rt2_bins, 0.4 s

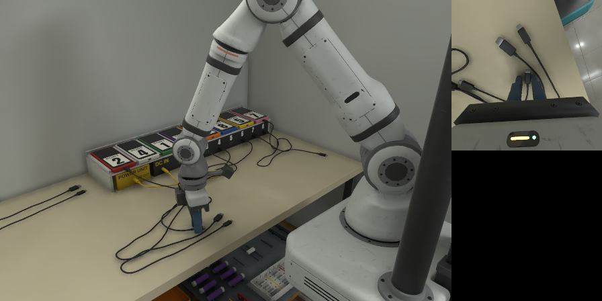R 404 250 13, -2 -4 -100, -92 40 0, 18. Base. Camera -250 708 600, 69 -58 -43, -65 -76 0

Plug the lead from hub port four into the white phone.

0 128 128 130 128 128 129 255 128 128 128
